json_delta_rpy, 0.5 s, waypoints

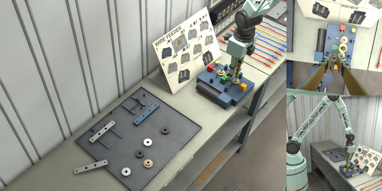R 610 -193 913, 0 0 -100, -1 -100 0, 22. Base. Camera 122 929 2099, 46 -46 -76, -73 -69 -3

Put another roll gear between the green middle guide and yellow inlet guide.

{"arm": {"position": {"x": 0.3, "y": -0.4, "z": -28.2}, "rotation": {"roll": -0.3, "pitch": -0.2, "yaw": -0.5}, "grip": 0.00}, "base": {"forward": -0.1, "left": 0.1, "turn_left": 0.0}}
